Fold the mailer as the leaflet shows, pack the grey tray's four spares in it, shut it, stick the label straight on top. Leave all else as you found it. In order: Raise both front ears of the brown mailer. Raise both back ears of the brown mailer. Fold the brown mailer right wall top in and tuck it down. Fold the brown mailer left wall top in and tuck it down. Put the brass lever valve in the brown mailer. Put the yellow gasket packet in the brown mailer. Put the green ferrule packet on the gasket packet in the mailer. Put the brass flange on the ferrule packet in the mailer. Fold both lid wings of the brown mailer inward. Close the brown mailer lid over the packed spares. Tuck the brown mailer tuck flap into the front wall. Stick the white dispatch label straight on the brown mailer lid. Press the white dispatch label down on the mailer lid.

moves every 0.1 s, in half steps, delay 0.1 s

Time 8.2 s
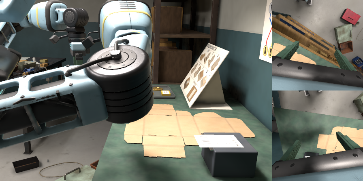C515 R490548421500600500469500595110e494521350 L444551500500600500469500595110e372498528

hold
B500501500
B501503498
B503507496
B504511495
B505515494
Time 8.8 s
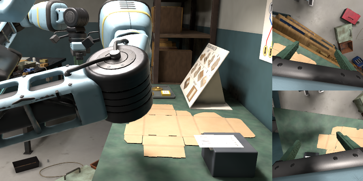C515 R490548422500600500469500595110e494521351 L445551501500600500470500595110e373498529

B506518492
B507521490
B508523488
B509526487
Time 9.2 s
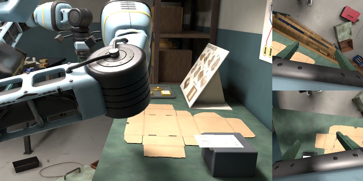C515 R491548427500600500471500596110e493521356 L448551507500600500472500596110e376498537

B510529486
B511532485
B512533484
B513535483
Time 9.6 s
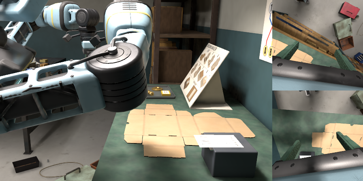C515 R493548437500600500476500597110e491521367 L454551519500600500476500597110e385498554

B513537482
B513538482
B514538481
B514539481
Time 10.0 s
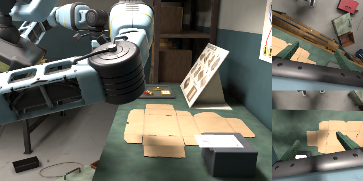C515 R496548446500600500480500598110e491521375 L460551530500600500481500598110e392498566

B514539481
B514539481
B514538481
B513538482
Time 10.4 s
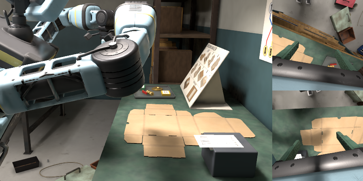C515 R499548457500600500486500599110e491521386 L469551543500600500487500599110e403498583

B513536483
B513535483
B512533484
B511531485
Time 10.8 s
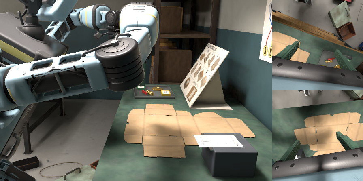C515 R504548467500600500491500600110e491521397 L478551554500600500492500600110e414498598

B510529486
B509526487
B508524488
B507521490
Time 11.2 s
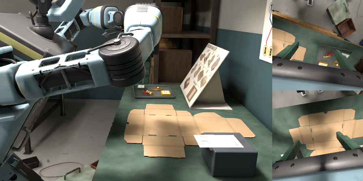C515 R507548475500600500496500600110e492521405 L485551563500600500496500600110e423498609

B506517492
B505514493
B504510495
B502507497
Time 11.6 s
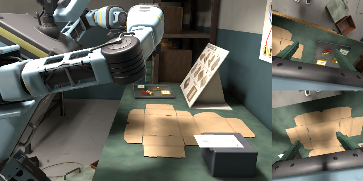C515 R510548480500600500498500600110e492521411 L490551569500600500499500600110e430498617

hold
hold
hold
hold
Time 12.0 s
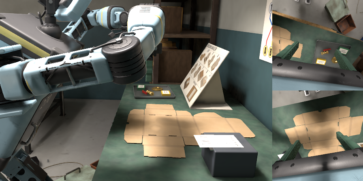C515 R510548481500600500499500600110e492521412 L491551570500600499499501600110e430498618

hold
hold
hold
hold
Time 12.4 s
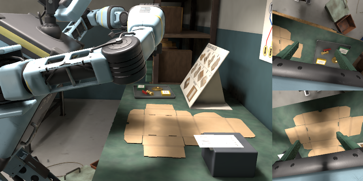C515 R510548481500600500499500600110e492521412 L491551570500600500499500600110e430498618

hold
L499500504500498500500
L498500509499496499500
L498500514499494499500
L497500519499492499500e485506508
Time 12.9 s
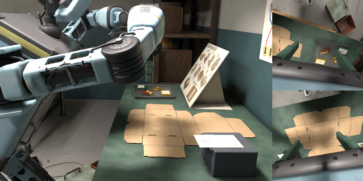C515 R510548481500600500499500600110e492521412 L490551571501600499497501600110e429499618

L496500523497490500500e481508510
L493502526496490499500e475516513
L492504530496488499500e472522516
L492506533494486497500e471526517
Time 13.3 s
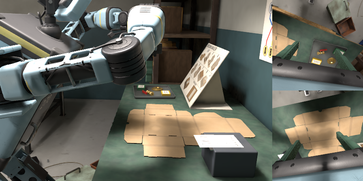C515 R510548481500600500499500600110e492521412 L489551576502600496490504599110e425502621

L492508533494484497500e473530518
L490512532493484499500e473534518
L490514529490486499500e474536517
L490518526490486499500e475544518
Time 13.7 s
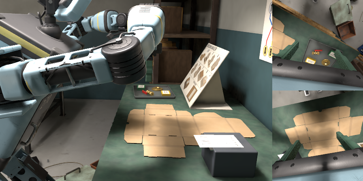C515 R510548481500600500499500600110e492521412 L487553583504600491479509597110e419508625

L491522525489486501500e481552518
L492526517489488501500e485556516
L496528510486488501500e491556513
L499530504487490502500e495556512
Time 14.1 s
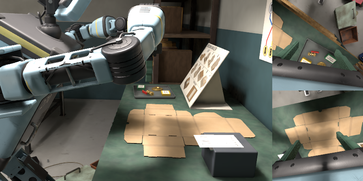C515 R510548481500600500499500600110e492521412 L486558588505598483469518594110e415519628

L503532497487494502500e506558508
L506532487487496502500e513560506
L510532480486498504500e521562503
L513530471488502505500
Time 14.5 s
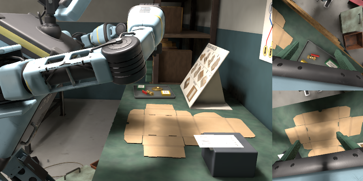C515 R510548481500600500499500600110e492521412 L487565586505596473465527590110e415532630

L517528464489504503500e538556497
L520524456492506503500e535522494
L520518451493508502500e543526491
L524518444496512502500e560534484
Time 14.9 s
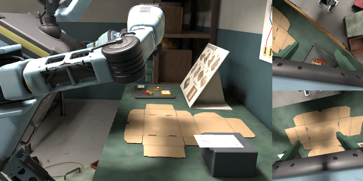C515 R510548481500600500499500600110e492521412 L490570578501594466467533589110e423544630

L524514444499514501500e563526481
L524506444503514500500e561518480
L521502441503516500500e564510477
L520498442506516500500e562502476
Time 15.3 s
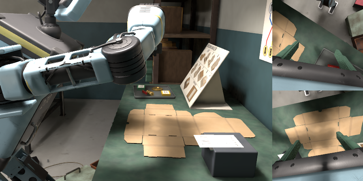C515 R510548481500600500499500600110e492521412 L496573566496594466476532592110e437551626

L518496444508514500500e561496474
L517494448511514497500e562486470
L516492452514514496500e559482470
L513490455514514496500e552478472
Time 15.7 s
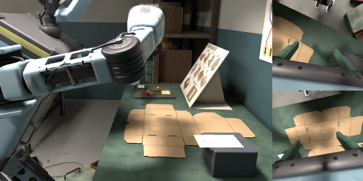C515 R510548481500600500499500600110e492521412 L499572554494596473487526596110e451550620

L512490460512514495500e547476472
L510490466514512496500e540472474
L508490470515510495500e537470474
L508490473514508494500e531472477
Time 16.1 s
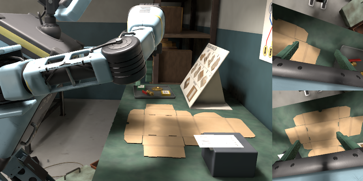C515 R510548481500600500499500600110e492521412 L502569546495599484497515599110e461544613

L506492478512506495500e527476479
L506490484512506495500e523472478
L505490486511506497500e518474484
L505492488508504497500e516478482
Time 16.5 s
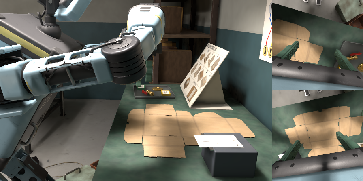C515 R510548481500600500499500600110e492521412 L503567541498600495503505600110e468537608

L502496491508502497500e511486491
L503494494506502497500e508486491
hold
hold
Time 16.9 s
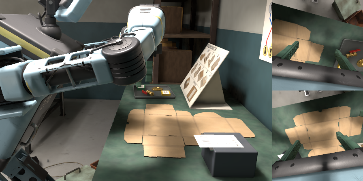C515 R510548481500600500499500600110e492522412 L504566539500600500505500600110e470535606

L500504500500500500500
hold
hold
R489526458500502500460e487486443 L500500500500500500460
R480552417500502500460e472474394 L500500500500500500460
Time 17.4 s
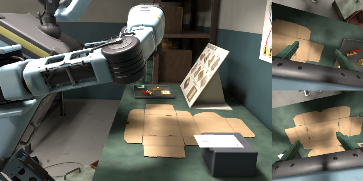C515 R510548481500600500499500600110e492521412 L504567539500600500505500600110e470534606

R475564397500504500460e464488381 L500498497500500500460
R472564399501504501460e465516393 L500498497500500500460
R471564404501504501460 L500500500500500500460
R472564402500504500460 L501500501500500500460
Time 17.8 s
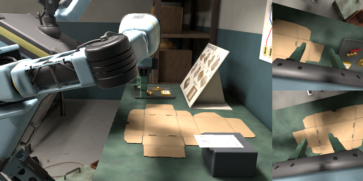C515 R505560462500600500501500600059e486520389 L504566539500600499505501600070e470534606

R472566402499504501460 L500502500500500500460
R477564412499502501470 L499506499500500500460
R486556450 L498536493500500500460e496498504
R495548488e491518486 L501570487500500500473e499508501
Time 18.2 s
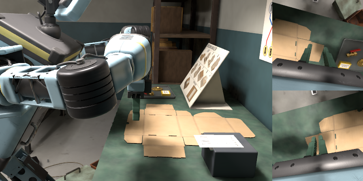C515 R500574441500600500504500600001e476530369 L504567539500600499505501600027e470535606

R502544510 L501588484e504524496
R502540513 L499584483
R500526506 L499550489
L498516496
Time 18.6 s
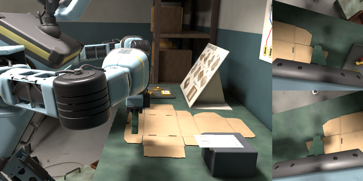C515 R499584441499600500504500600000e475534368 L504583536500600499504501600000e471539605

hold
hold
R500530508 L501530493
R502556515 L501554484
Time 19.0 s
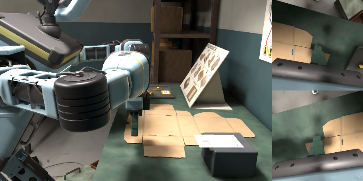C515 R499585441499600500504500600000e475534368 L503585535500600499505501600000e471540605

R501552511 L501548487
R500528503 L501524499501500499500
R500516500 L500514503
R500512500 L500512500
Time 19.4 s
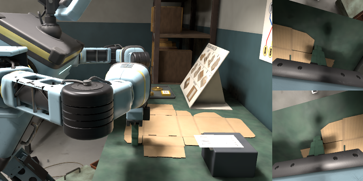C515 R499595443499600500504500600000e477539369 L504594534500600500505500600000e472544604

R500508500 L500510500
hold
hold
R502504513 L499506489
R501500523 L499502477
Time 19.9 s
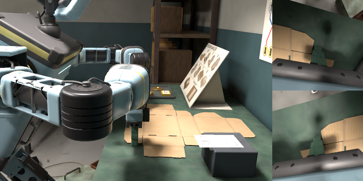C515 R499595443500600500504500600000e477540369 L504595534501600500505500600000e472544604

R503494521 L500496479
R501488511 L499488486
R499480513504500498500 L499480486
R498476514 L498476487
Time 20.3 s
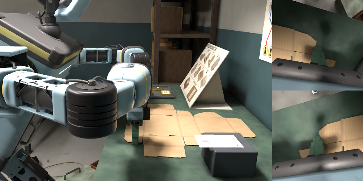C515 R500594445499600498504502600000e478539372 L504594532500600502504498600000e473544602

R499476516 L499476486
R501476514 L501476487
R501474517e506484508 L499474483
R501476520e508482512 L499476480e511484488
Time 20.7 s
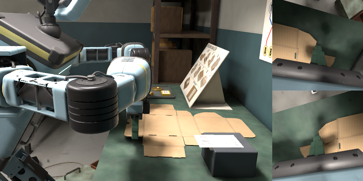C515 R499589446500600498505502600000e479537373 L504589531500600501505499600000e474542601

R500480524 L499478475
R500482527 L499480472496500502500
R500488530510500501500 L500488470490500502500
R500492533517500499500 L498494469486500501500
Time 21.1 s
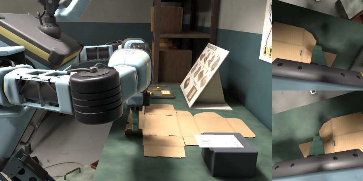C515 R500584450500600499505501600000e481533376 L503583527500600500505500600000e477539598

R502496534518498500500 L500496467482500500500
R500496535518498500500 L498496466482500500500
R501502541517500499500 L497502462485500502500
R504510544514500499500 L496508456487500502500
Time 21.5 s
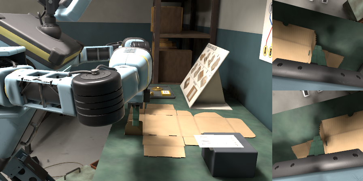C515 R500583457500599511504489599000e481535376 L503582520500599489505511599000e477540598

R504514544511500499500 L498514458489500501500
R503516538510500498500 L499518462489500501500
R503520535 L500522465493500499500
R502526531503500500500e513510525 L498526469
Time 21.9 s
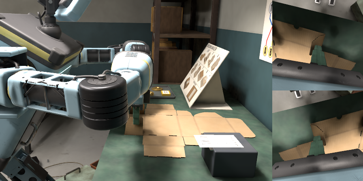C515 R500586467501598520504480598000e484539381 L503585510499598480505520598000e480545593

R501532525e509510517 L500530476
R501532517 L500532482
R500522508 L501522490
R500508503
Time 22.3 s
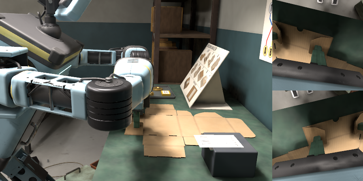C515 R501591471501598521504479598000e486541384 L502590506499598479505521598000e481547591

L500500500
hold
R500496497500500497530 L499496501500500497530
R499478489495502485500 L499478513503498484500e495476512
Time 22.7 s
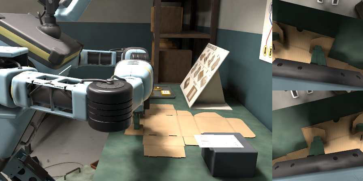C515 R501592472501598521504479598000e486541384 L503591505500598479505521598000e481548591

R499456477490504469500 L500458524507496468500
R501448472482504463500 L504448528512496460500
R506448473478504461500 L510452528518496459500
R510452471475506462500 L513454528521494459500
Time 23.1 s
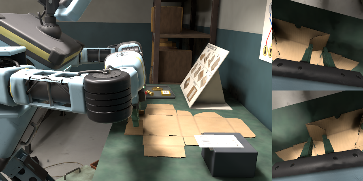C515 R501585467520597514503486599030e485534383 L503584509519597484506515599030e480541594

R508454473477506463500 L511456526519494461500
R503472481486502477500 L508472515511498475500
L503490506
hold
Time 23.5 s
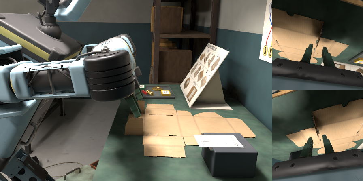C515 R502576462543590499504499600030e486525386 L505575514544590497505501600030e480535593

hold
hold
hold
R500502500 L499502499
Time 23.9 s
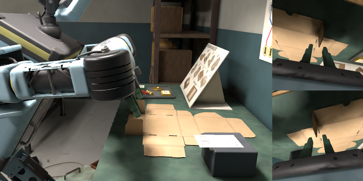C515 R502576462543590498504500600030e486525386 L505575515544590497505501600030e480534593

R501516501 L501516499
R500532503500502500500 L501532499
R500540503 L501540501e499514501
R502536504 L501536501e499514501
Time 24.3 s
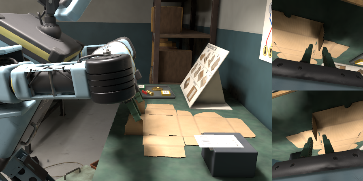C515 R502580462543590498505500600030e486527387 L505580514544590497505501600030e480537593

R501522501499500499500 L500522500
hold
R500500500500500500500 L500500500
hold
R500500500500500500470 L501500501501500501470
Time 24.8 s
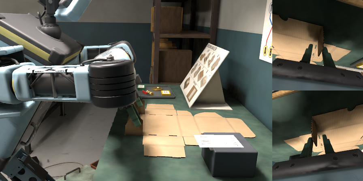C515 R503584463543590498505500600030e487530388 L505584514544590497505501600030e480539593

hold
L500500500
hold
R501500501500500503500
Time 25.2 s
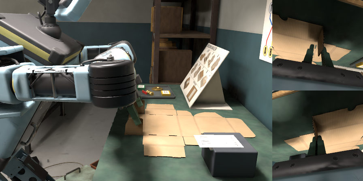C515 R503584463544590498505500600002e487530388 L505584514543590498505500600016e480539593

R503500500501500511500 L503500500499500510500
R506502500501500520500 L507502501501500520500
R511500499503500532500 L513502501503500532500
R517500499504500544500 L518500500504500544500
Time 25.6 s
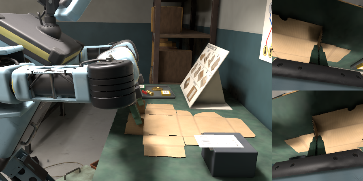C515 R504584463534594498505501600002e487530387 L506583515534594498506500600002e481538593

R521502497503500554500 L523502499503498554500
R524504497502500561500 L525504499502498561500
R524506497503500565500e516522533 L527506497503498565500
R525510499503500562500e518522543 L528510499505500563500e529498438
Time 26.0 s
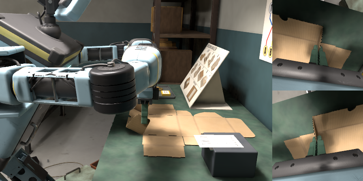C515 R508584462493600500505500600002e488533388 L511583514493600500505501600002e484539587

R525512499503500556500 L527512497503500556500e526484435
R525516499502500545500 L528516499502498545500e522480437
R527520500501500525500 L528520499503498524500e513486455
R527524500 L530526500e508486473
